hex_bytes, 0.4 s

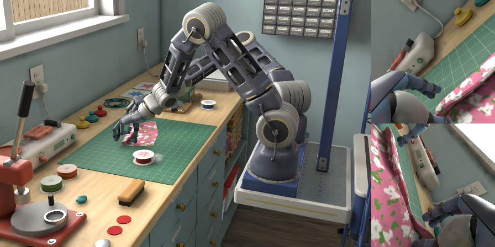R -198 622 1618, -51 86 -1, -75 -45 -49, 29, tips 13 18 106, 22 59 108, 7 60 107, -8 34 52. L -200 623 1418, -18 98 -2, 98 18 3, 49, tips 13 -9 107, 22 -70 109, 7 -72 108, -8 -34 51. Camera 1533, 1 37 93, 100 -1 0

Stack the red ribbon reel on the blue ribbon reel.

7AE8596A486F80687A4128017EF7FA7EE8217FA7F68417FA8007F981F7F97E97707D28228ED0007FC8177F97EC7D27FE7EE7CC7FA8007FC80F
